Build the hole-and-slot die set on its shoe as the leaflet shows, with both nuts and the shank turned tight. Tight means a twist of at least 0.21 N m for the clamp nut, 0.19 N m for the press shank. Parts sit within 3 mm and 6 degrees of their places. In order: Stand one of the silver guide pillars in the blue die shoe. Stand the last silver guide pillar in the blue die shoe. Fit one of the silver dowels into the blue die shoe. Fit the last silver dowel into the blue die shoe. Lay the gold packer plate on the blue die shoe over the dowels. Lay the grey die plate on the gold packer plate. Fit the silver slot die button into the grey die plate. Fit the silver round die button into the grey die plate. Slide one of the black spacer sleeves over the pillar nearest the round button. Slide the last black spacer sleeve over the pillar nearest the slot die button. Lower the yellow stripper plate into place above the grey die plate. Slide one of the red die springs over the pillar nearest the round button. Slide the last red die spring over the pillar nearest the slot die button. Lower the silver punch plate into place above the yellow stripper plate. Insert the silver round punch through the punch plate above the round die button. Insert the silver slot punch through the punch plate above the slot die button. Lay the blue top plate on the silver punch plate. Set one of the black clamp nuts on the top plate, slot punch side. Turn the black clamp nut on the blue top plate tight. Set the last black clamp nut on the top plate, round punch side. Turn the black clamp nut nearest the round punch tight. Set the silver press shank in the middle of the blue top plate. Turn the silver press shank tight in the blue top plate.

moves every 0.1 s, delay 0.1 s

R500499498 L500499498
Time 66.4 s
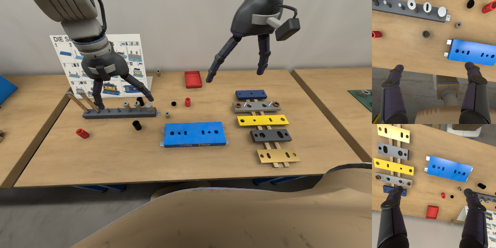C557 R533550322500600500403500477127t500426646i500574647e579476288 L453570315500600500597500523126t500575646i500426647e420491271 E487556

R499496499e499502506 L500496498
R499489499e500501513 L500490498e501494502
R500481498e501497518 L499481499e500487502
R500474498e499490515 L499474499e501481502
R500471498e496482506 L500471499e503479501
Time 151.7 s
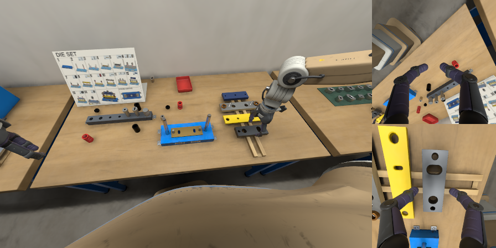C556 R585633332508600501511500401066t500459646i500541647e614533304 L386590282500600500415500552024t500520646i500480647e367508234 E487556

R501516500e496516503
R500514499
R501510498
R500505499
R500501499
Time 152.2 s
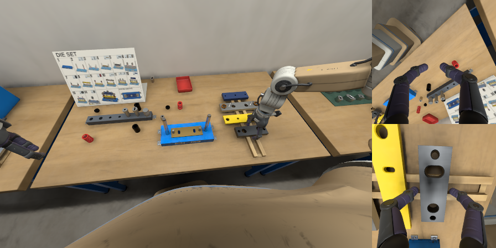C556 R585641332509600501510500401066t500459646i500541647e613539305 L386590282500600500415500552024t500520646i500480647e367508234 E487556

hold
hold
Rt500505500i500495500
hold
Rt500505500i500495500
Rt500505500i500495500
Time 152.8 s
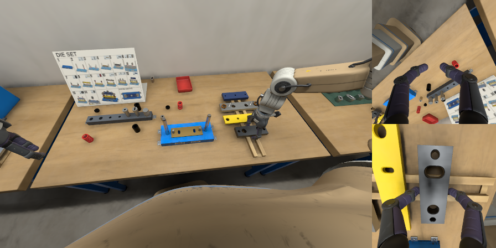C556 R585642332509600501510500401058t500463646i500537647e613539305 L386590282500600500415500552024t500520646i500480647e367508234 E487556

Rt500505500i500495500
Rt500499500i500495500
Rt500512498i500482496
Rt500525493i500465488
Rt500536486i500453477
Rt500534487
Rt500535487i500452477
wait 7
R500493499
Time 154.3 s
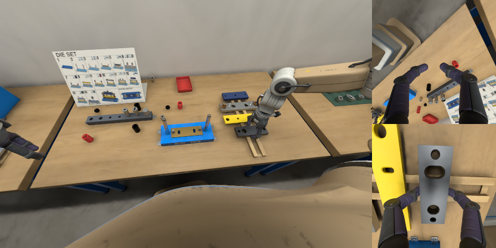C557 R585642332509600501510500401049t500467646i500532646e613539305 L386590282500600500415500552024t500520646i500480647e367508234 E487556

R500485499
R500471500
R500454499500500500500
R497438499
R493433499e501468496
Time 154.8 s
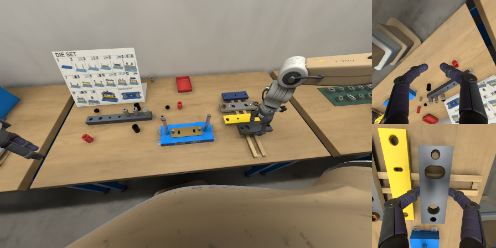C557 R585629331509600501510500401049t500467646i500533647e615535303 L385590282500600500415500552024t500520646i500480647e366508233 E487556

R485439499e491462502
R474444499e480456507
R463454498e469458512
R453464498e460461515
R446474497e454471518
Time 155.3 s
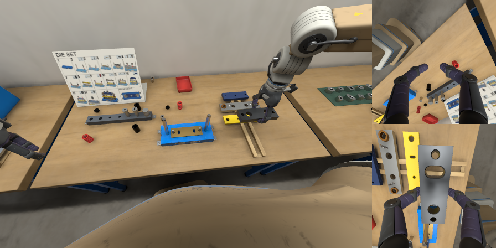C557 R573604331509600501510500401049t500467646i500533647e610516304 L385590282500600500415500552024t500520646i500480647e366508234 E487556

R443483497e452483519
R440487497e449488518
R443490497e449492515
R442490497e448494512
R441490497e445491506
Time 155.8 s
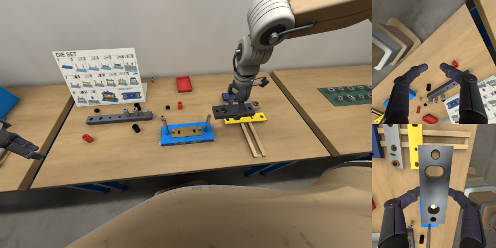C557 R545598330510599500510499401049t500467646i500533647e587507312 L386590282500600500415500552024t500520646i500480647e367508234 E487556

R443489497e444489500
R443489497e444493497
R443493497e444500496
R446502497e447509496
R453514498e452517496
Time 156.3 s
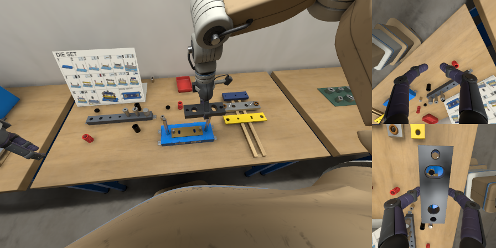C557 R515596329510599500510499401049t500467646i500533647e558504313 L386590282500600500415500552024t500520646i500480647e367508234 E487556

R465525499e462523498
R478534499
R490539499
R497542499
R501540500
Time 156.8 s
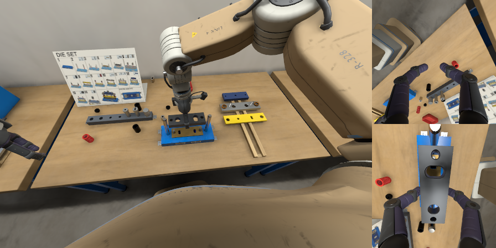C557 R500614328510600500510499401049t500467646i500533647e540517312 L386591282500600500415500552024t500520646i500480647e367508234 E487556

R503533500
R503521500
R502510499
hold
R502496499
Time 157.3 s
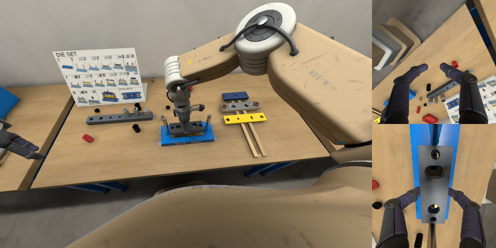C557 R500628328509600500510499401049t500467646i500533647e537529313 L386591282500600500415500552024t500520646i500480647e367508234 E487556

hold
hold
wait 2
R503495499
hold
hold
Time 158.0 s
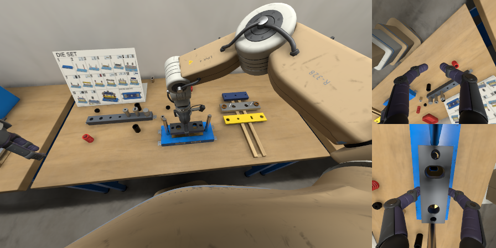C557 R501628329509600501510500401049t500467646i500533647e538529314 L386591282500600500415500552024t500520646i500480647e367508234 E487556

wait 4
R502498500501500500500
R502500501
R502502500501501499500
R501502499
R501501499501500500500
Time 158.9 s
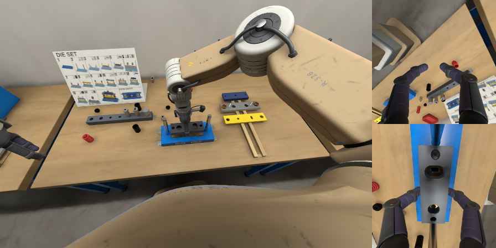C557 R501630329510599501510500400049t500467646i500533647e537530313 L386591282500600500415500552024t500520646i500480647e367508234 E487556

R501499499
hold
hold
hold
R501500499
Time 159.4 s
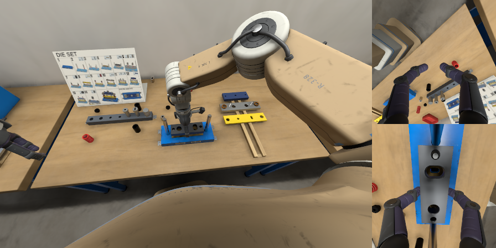C557 R501632329510599502510501400049t500467646i500533647e537531313 L386591282500600500415500552024t500520646i500480647e367508234 E487556

R501505499
R501507499e498513500
R501504500e499511500
R502500499e500506500
hold
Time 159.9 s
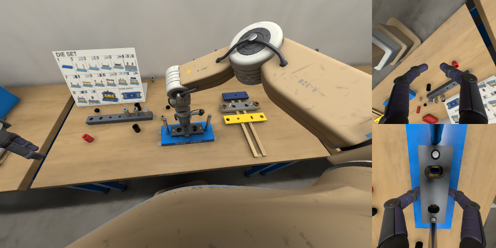C557 R501636329510599502510501400049t500468646i500533647e537535313 L386590282500600500415500552024t500520646i500480647e367508234 E487556

hold
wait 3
R501497498
hold
hold
hold
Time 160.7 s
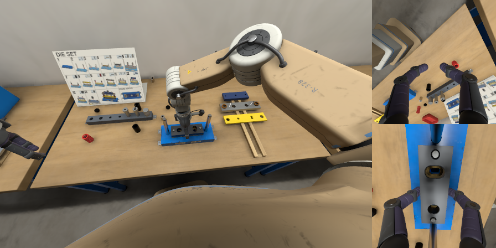C557 R501636329510599502510501400049t500467646i500533647e537536314 L386590282500600500415500552024t500520646i500480647e367508234 E487556

R501500499t500526492i500461485
Rt500509498i500486497
Rt500499500i500501500
Rt500497500i500503500
Rt500496500i500504500
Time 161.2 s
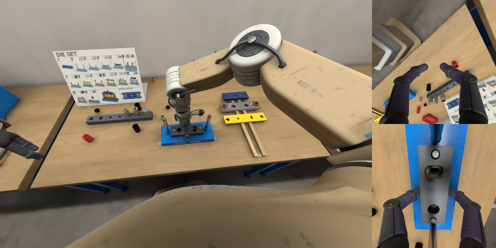C556 R501636330510599502510501400053t500465646i500535647e537536314 L386590282500600500415500552024t500520646i500480647e367508234 E487556

Rt500491500i500508500
Rt500493500
Rt500496500i500504500
hold
hold
R502490499
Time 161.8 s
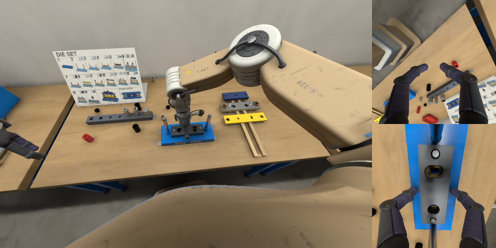C556 R501636329510599502510501401069t500457646i500542647e537536314 L386590282500600500415500552024t500520646i500480647e367508234 E487556

R502479499
R502464499
R501453499
R501445499
R501443499
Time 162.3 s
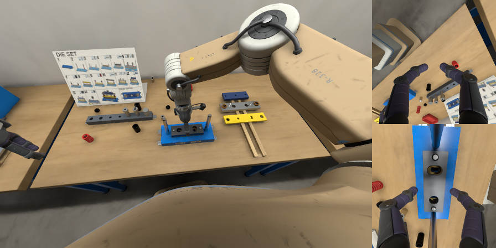C556 R501624329510599503510502401069t500457646i500542647e540527314 L386590282500600500415500552024t500520646i500480647e367508234 E487556

R502443499e502458490
R502445499e500457486
R501449498e498460483
R501455498e497469484
R502467499e497480488
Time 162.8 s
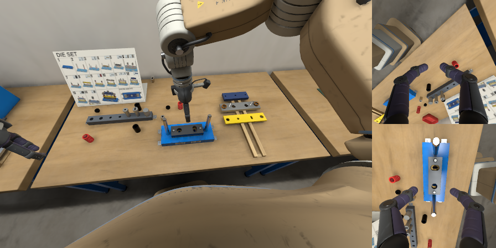C556 R501596329510599503510502401069t500457646i500542647e542506310 L386591282500600500415500552024t500520646i500480647e367508234 E487556

R502480499e497490493
R502491499
hold
hold
hold
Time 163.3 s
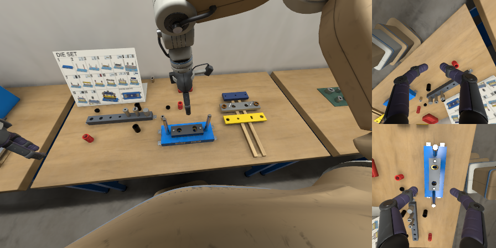C556 R501586329510599502510501401069t500457646i500542647e542500306 L386590282500600500415500552024t500520646i500480647e367508234 E487556

B501502503
B504507512
B508514526
B512521539
B516528552
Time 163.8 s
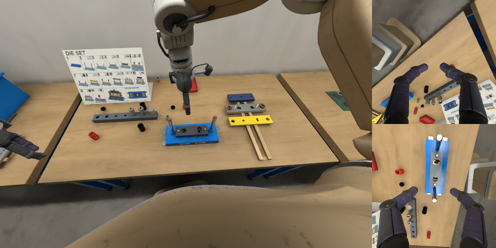C556 R500587330510600502510501401069t500457646i500542647e541500306 L385590283500600500415500552024t500520646i500480647e366508234 E487556

B519533561
B521538569
R501498498 B523542577
B524543579
B524543579
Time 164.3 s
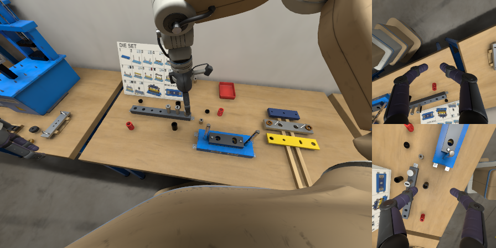C557 R500587329510599502510501400069t500457646i500542647e547500304 L386590282500600500415500552024t500520646i500480647e370508237 E487556

B522541574
B521539571
B519533561
B516528551
B513522541
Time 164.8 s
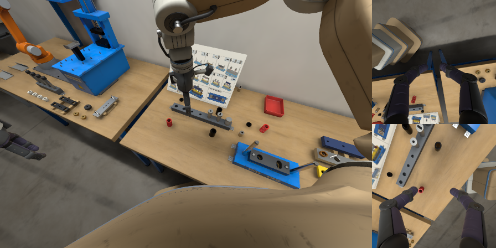C556 R501586329510599502510501401069t500457646i500542647e546500305 L386591282500600500415500552024t500520646i500480647e370508236 E487556

B509514527
B504506512
hold
hold
hold
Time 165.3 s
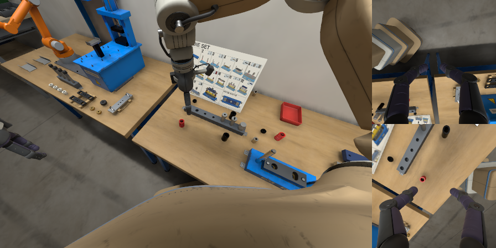C556 R501586329510599502510501400069t500457646i500542647e543500306 L386590282500600500415500552024t500520646i500480647e367508234 E487556

hold
hold
hold
hold
hold
